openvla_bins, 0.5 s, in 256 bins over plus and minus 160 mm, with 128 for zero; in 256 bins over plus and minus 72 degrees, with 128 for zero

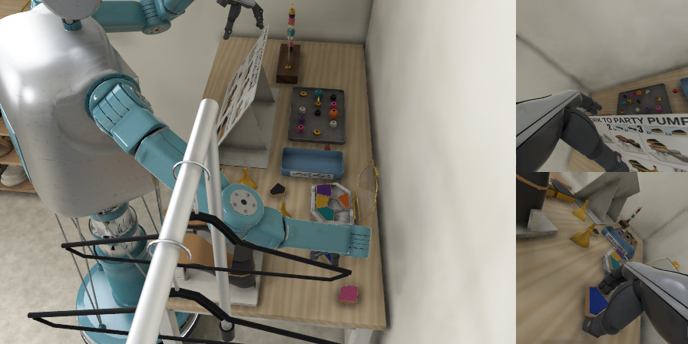R 193 210 1252, -1 69 72, -1 -72 69, 59, tips 15 10 124, 22 84 125, 4 84 126. L -42 -416 1405, 0 70 72, -83 40 -39, 96, tips 15 12 123, 21 -106 124, 4 -106 125. Base. Camera 1064, 0 -70 -72

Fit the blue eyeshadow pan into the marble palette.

128 129 129 128 128 128 125 128 135 128 128 121 128 128 120 128 128 128 128 128 128 128 255 128 128 128 128 128 128 128 128 128 128 128 128
